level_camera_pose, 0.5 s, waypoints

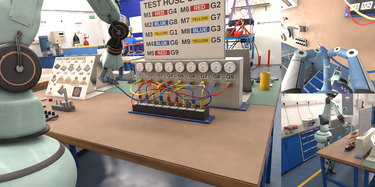R -156 182 954, -32 85 42, 41 52 -75, 3, tips 0 -10 129, 9 1 134, -10 1 134. Base. Camera 1179, -2 25 97, 100 9 0
R461546489468585542541552425003t500500500i500500500m500500500 B500500500

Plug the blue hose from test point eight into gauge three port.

R474534501474580555508558419000t500502499i486496491m513497491
